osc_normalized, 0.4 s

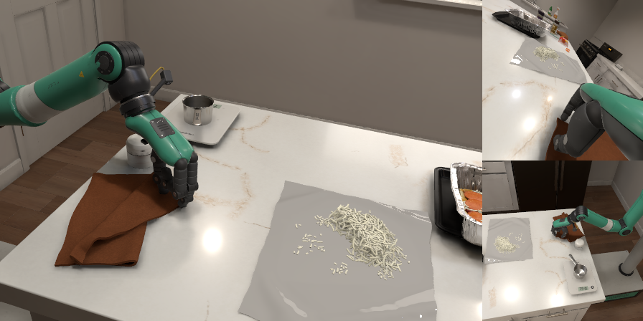R 614 -46 22, 0 0 -100, 89 -46 0, 20, tips 21 29 153, 23 85 155, 9 54 93. Camera 904 -684 544, -21 82 -53, 96 29 7

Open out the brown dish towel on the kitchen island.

[-0.041, 0.020, 0.007, -0.032, -0.067, -0.009, 0.81, 0.000, 0.033, -0.002, -0.001, -0.039, 0.001, 0.000, 0.000, 0.000]
